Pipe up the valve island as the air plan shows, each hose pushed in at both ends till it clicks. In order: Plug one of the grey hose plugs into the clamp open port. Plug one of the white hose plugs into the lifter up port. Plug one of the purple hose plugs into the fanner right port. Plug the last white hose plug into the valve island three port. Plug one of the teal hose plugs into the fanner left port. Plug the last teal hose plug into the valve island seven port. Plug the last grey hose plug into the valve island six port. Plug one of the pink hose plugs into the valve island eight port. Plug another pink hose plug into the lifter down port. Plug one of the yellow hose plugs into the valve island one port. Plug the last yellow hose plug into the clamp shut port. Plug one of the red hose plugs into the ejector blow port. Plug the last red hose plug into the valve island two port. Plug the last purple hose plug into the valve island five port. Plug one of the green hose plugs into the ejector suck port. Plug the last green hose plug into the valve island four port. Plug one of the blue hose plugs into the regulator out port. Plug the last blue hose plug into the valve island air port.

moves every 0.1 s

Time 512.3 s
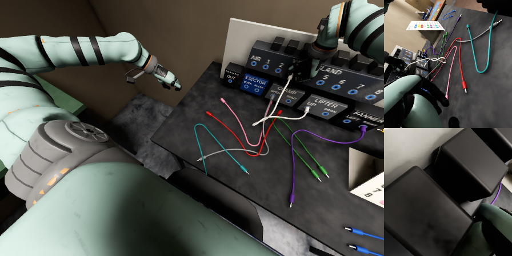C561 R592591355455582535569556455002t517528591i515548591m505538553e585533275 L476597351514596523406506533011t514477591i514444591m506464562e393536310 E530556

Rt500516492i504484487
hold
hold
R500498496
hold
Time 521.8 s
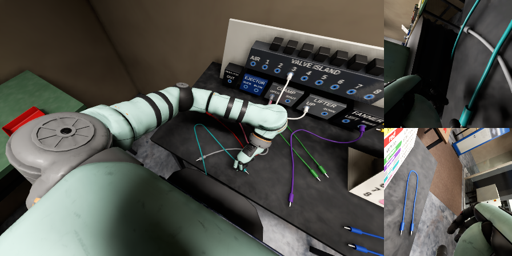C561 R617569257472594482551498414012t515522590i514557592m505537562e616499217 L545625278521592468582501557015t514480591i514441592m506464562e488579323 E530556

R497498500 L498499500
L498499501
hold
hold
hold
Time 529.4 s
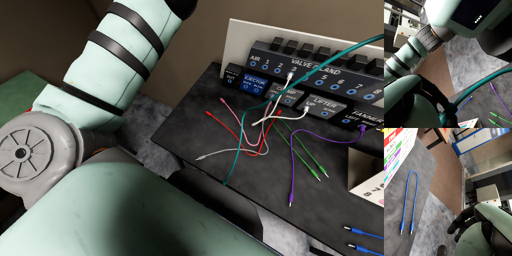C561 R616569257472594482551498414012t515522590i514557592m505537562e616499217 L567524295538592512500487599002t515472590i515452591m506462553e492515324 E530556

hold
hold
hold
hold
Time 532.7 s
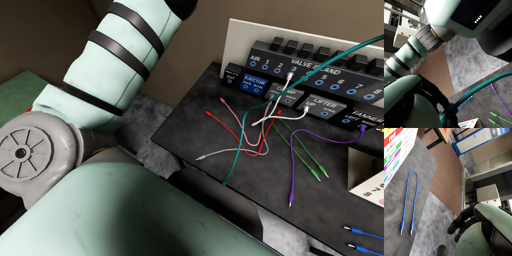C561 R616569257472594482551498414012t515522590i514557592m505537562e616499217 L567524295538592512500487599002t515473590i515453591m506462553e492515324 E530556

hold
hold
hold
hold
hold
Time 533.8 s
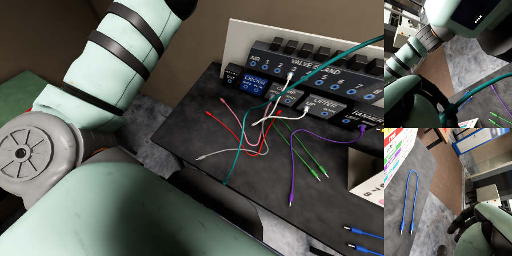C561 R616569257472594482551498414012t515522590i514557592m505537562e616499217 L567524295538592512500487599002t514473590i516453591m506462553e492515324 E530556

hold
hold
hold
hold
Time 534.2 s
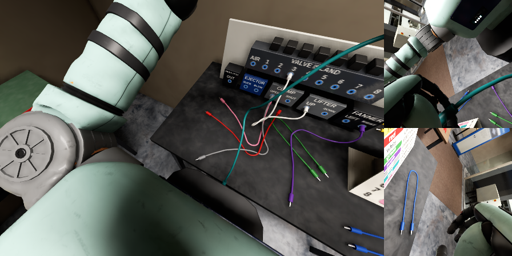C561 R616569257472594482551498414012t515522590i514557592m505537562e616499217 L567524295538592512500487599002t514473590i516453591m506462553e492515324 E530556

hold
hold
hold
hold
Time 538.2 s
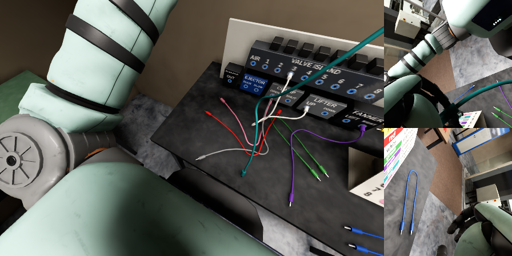C561 R616568257472594482551498414012t515522590i514557592m505537562e616499217 L565506290536591520487484598003t517473590i516453591m506462553e492504317 E530556

L498491498501498500500
L498494498t500484491i503514490
hold
hold
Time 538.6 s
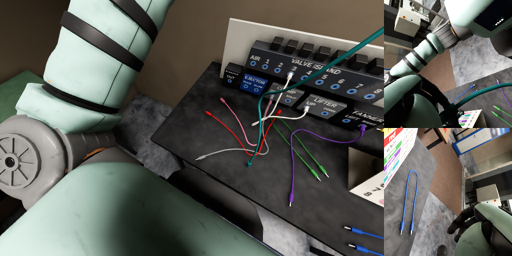C561 R616568257472594482551498414012t515522590i514557592m505537562e616499217 L565505290535591521486483598002t516473590i516453591m506462553e492502316 E530556

L498499500
hold
hold
hold
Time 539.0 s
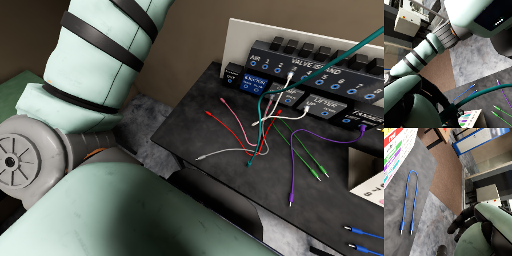C561 R616568257472594482551498414012t515522590i514557592m505537562e616499217 L565505290535591521486483598002t516473590i516453591m506462553e492502316 E530556

L497499499
hold
hold
hold
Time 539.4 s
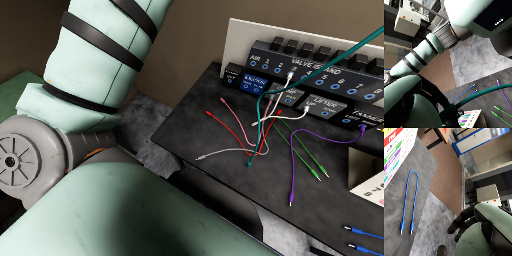C561 R616568257472594482551498414012t515522590i514557592m505537562e616499217 L565505290535591521486483598002t516473590i516453591m506462553e492502316 E530556

hold
hold
hold
hold
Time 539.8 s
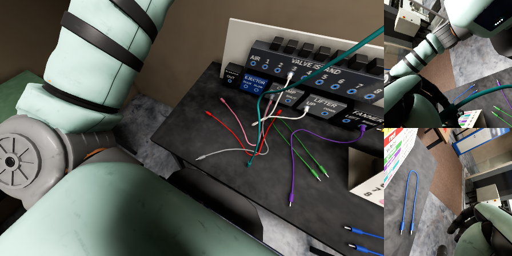C561 R616568257472594482551498414012t515522590i514557592m505537562e616499217 L565505290535591521486483598002t516473590i516453591m506462553e492502316 E530556

hold
hold
hold
hold
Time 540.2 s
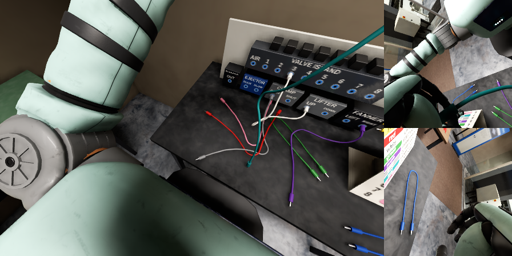C561 R616568257472594482551498414012t515522590i514557592m505537562e616499217 L565505290535591521486483598002t516473590i516453591m506462553e492502316 E530556

hold
hold
hold
hold
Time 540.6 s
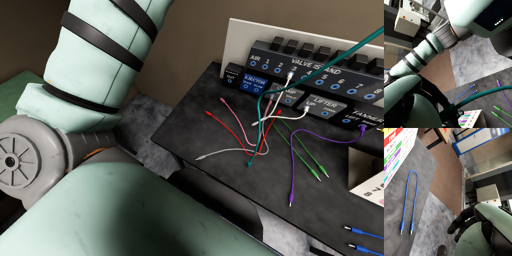C561 R616568257472594482551498414012t515522590i514557592m505537562e616499217 L565505290535591521486483598002t515473590i516453591m506462553e492502316 E530556

hold
hold
hold
hold
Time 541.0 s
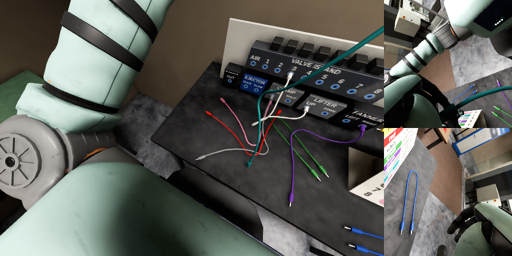C561 R616568257472594482551498414012t515522590i514557592m505537562e616499217 L565505290535591521486483598002t515473590i516453591m506462553e492502316 E530556

hold
hold
hold
hold
hold
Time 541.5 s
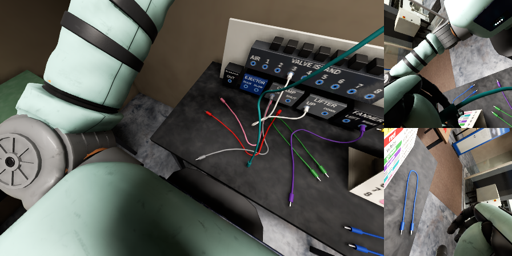C561 R616568257472594482551498414012t515522590i514557592m505537562e616499217 L565505290535591521486483598002t515473590i516453591m506462553e492502316 E530556

hold
hold
hold
hold
hold
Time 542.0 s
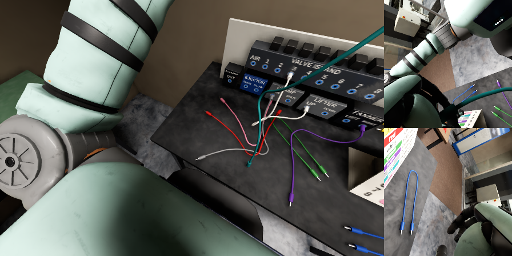C561 R616568257472594482551498414012t515522590i514557592m505537562e616499217 L565505290535591521486483598002t515473590i516453591m506462553e492502316 E530556

hold
hold
hold
hold
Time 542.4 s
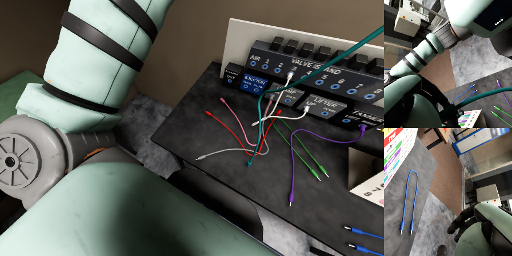C561 R616568257472594482551498414012t515522590i514557592m505537562e616499217 L565505290535591521486483598002t515473590i516453591m506462553e492502316 E530556

L499498500e504504500
L502496501500499500500e507504497
L505494503500497500500e508501494
L508492504500496500500e511500490
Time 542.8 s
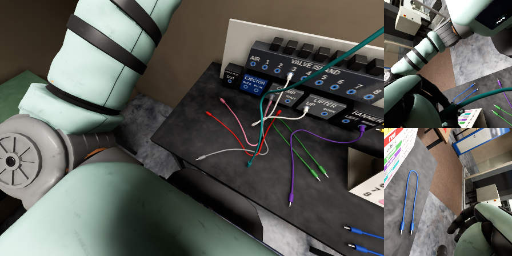C561 R616569257472594481551498414012t515522590i514557592m505537562e616499217 L566504291535591522484483597002t515473590i516453591m506462553e495503315 E530556

L511489506500494500500e514499486
L513489506500494499500e515498483
L513489506501494499500e515496481
L511490506501494500500e514495480
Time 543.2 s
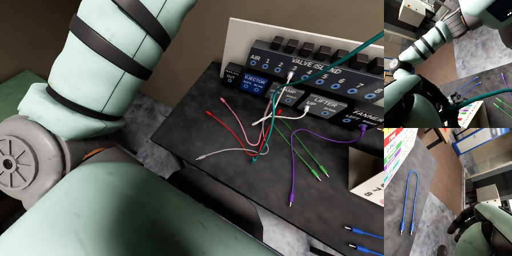C561 R616568257472594481551498414012t515522590i514557592m505537562e615499217 L572500294533591524476484596002t515473590i516453591m506462553e501501307 E530556

L509490504500495500500e511493480
L507493503500496499500e508493482
L504494503501497499500e505494486
Le503497492
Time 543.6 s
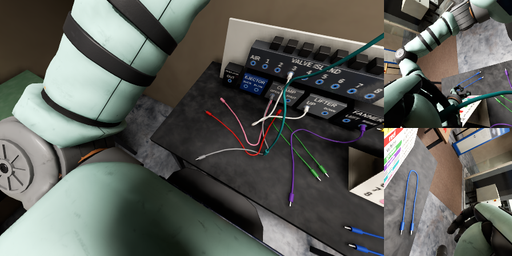C561 R616568257472594481551498414012t515522590i514557592m505537562e615499217 L577497296531591526470484594002t515473590i516453591m506462553e504498300 E530556

hold
L498499499
hold
hold
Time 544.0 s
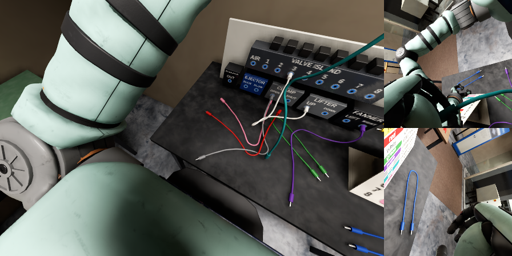C561 R616568257472594481551498414012t515522590i514557592m505537562e615499217 L577497296531591526469483594002t515473590i516453591m506462553e505498299 E530556

hold
hold
hold
hold
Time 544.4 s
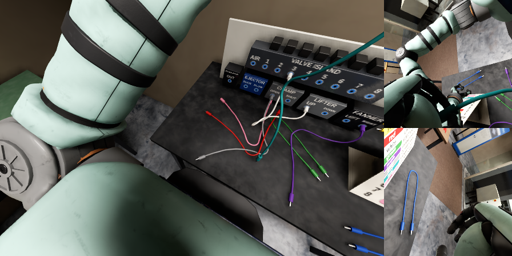C561 R616568257472594482551498414012t515522590i514557592m505537562e615499217 L577497296531591527469483594002t515473590i516453591m506462553e505498299 E530556

hold
hold
hold
hold
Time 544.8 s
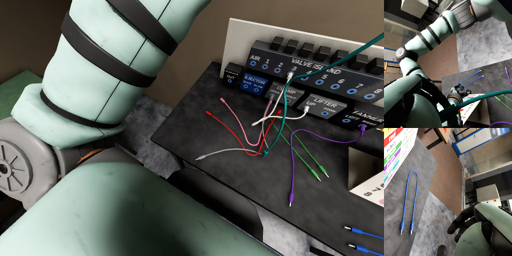C561 R616568257472594482551498414012t515522590i514557592m505537562e615499217 L577497296531591527469483594002t515473590i516453591m506462553e505498299 E530556

hold
hold
hold
hold
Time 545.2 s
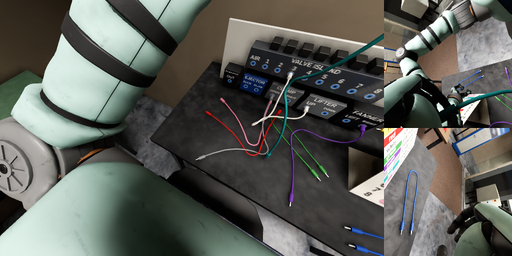C561 R616568257472594482551498414012t515522590i514557592m505537562e615499217 L577497296531591527469483594002t515473590i516453591m506462553e505498299 E530556

hold
hold
hold
hold
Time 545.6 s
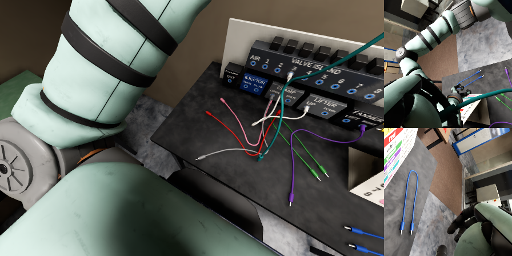C561 R616568257472594482551498414012t515522590i514557592m505537562e615499217 L577497296531591527469483594002t515473590i516453591m506462553e505498299 E530556

hold
hold
hold
hold
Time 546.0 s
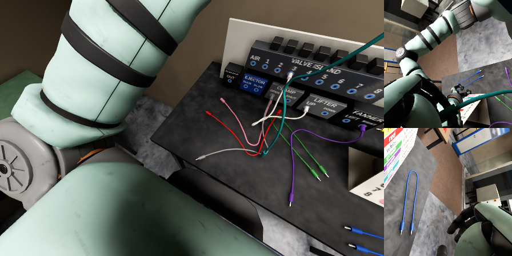C561 R616568257472594482551498414012t515522590i514557592m505537562e615499217 L577497296531591527469483594002t515473590i516453591m506462553e505498299 E530556

hold
hold
hold
hold
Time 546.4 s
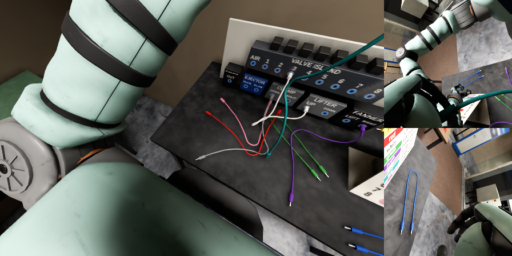C561 R616568257472594482551498414012t515522590i514557592m505537562e615499217 L577497296531591527469483594002t515473590i516453591m506462553e505498299 E530556

hold
hold
hold
hold
